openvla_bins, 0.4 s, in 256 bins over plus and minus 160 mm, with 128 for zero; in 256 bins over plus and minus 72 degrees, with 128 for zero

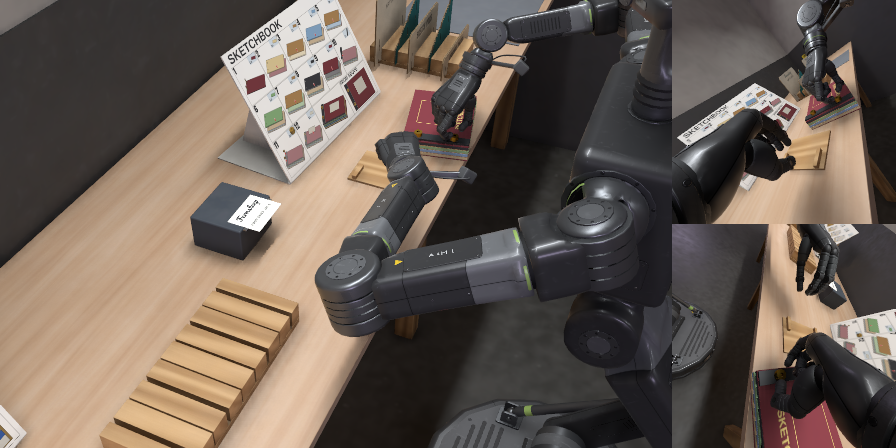R 259 -194 1677, 1 75 66, -74 45 -50, 12, tips 18 27 106, 17 66 107, 6 44 73, -10 41 62, -22 39 57. L 132 -115 1522, -4 29 96, 6 96 -29, 15, tips 15 -32 125, 21 -62 125, 4 -62 125, -12 -63 122, -27 -65 109. Base. Camera 1016, 0 -75 -66

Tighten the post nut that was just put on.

127 129 127 127 65 73 33 128 128 128 128 128 128 128 128 129 128 128 130 128 128 129 128 128 128 128 128 128 40 128 128 128 128 128 128 128 128 128 128 128 128 128 128 128 128 128 128
